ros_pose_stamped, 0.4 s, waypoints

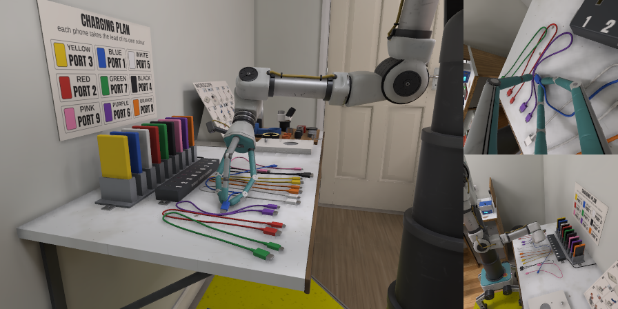R 420 -41 17, -1 71 -71, 2 -71 -71, 16, tips 0 -27 201, 7 4 200, -7 5 200. Base. Camera 214 562 286, 30 -92 -25, -95 -30 -2
pose: {position: {x: 0.4199, y: -0.0413, z: 0.0171}, orientation: {x: -0.923, y: -0.010, z: 0.003, w: 0.384}}
gripper: {position: 0.0163}
thumb: {thumb_x: 0.0000, thumb_y: -0.0267, thumb_z: 0.2010}
index: {index_x: 0.0071, index_y: 0.0040, index_z: 0.1998}
middle: {middle_x: -0.0072, middle_y: 0.0048, middle_z: 0.1995}
base: {forward: 0.0000, left: 0.0000, turn_left: 0.000}

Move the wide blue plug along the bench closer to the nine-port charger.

pose: {position: {x: 0.4194, y: -0.0408, z: 0.0171}, orientation: {x: -0.923, y: -0.010, z: 0.003, w: 0.384}}
gripper: {position: 0.0110}
thumb: {thumb_x: 0.0000, thumb_y: -0.0184, thumb_z: 0.2001}
index: {index_x: 0.0071, index_y: 0.0041, index_z: 0.1997}
middle: {middle_x: -0.0071, middle_y: 0.0048, middle_z: 0.1994}
base: {forward: 0.0002, left: -0.0005, turn_left: 0.000}
